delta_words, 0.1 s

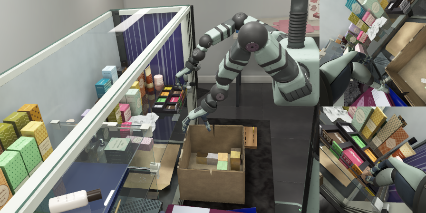R 40 740 1600, -2 99 -13, -99 0 15, 0, tips 13 33 104, 18 45 105, 3 44 105, -10 39 102. L 76 725 1147, -1 100 0, 97 1 -24, 81, tips 13 10 103, 18 -89 104, 3 -89 105, -11 -90 102. Base. Camera 1093, -5 46 88, 99 11 0

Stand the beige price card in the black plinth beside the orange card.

R right 3 down 2 away 3 tipaway 1 tipleft 3t500507498i499494498m500498499r500500499 L away 1 B500500500
